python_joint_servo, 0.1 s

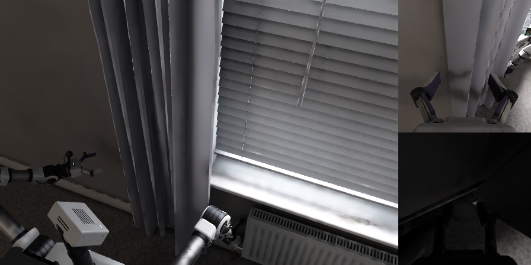R joints 102 13 81 47 9 -38, 664 -385 207, 42 -17 -89, -39 -92 0, 53. L joints 170 59 130 99 -24 6, 536 274 669, 74 -67 -7, -67 -74 -2, 96. Torso joints 128. Camera -379 -598 2021, 66 27 -70, 38 -92 1
right.servo_j([1.777, 0.221, 1.417, 0.824, 0.162, -0.672])
right.gripper.move(0.053)
left.servo_j([2.959, 1.036, 2.271, 1.727, -0.416, 0.105])
left.gripper.move(0.096)
torso.move(0.128)

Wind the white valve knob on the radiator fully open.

right.servo_j([1.772, 0.193, 1.396, 1.165, 0.198, -0.871])
left.servo_j([2.959, 1.037, 2.272, 1.727, -0.415, 0.105])
